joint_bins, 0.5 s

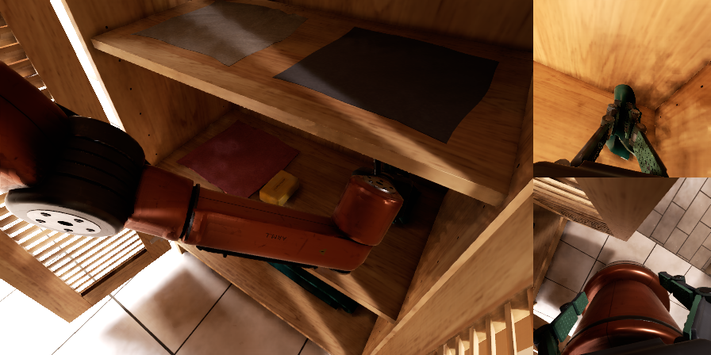R joints 0 15 -59 107 2 -91 60, 267 -54 20, 0 0 -100, 0 -100 0, 138. L joints 20 12 -11 56 -52 -49 -79, 673 461 80, 58 62 -53, 77 -63 10, 10. Torso joints 297. Camera 346 69 550, 10 68 -73, 99 -17 -2

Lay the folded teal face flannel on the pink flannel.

128 128 128 128 128 128 128 255 104 135 135 167 122 113 105 10 128
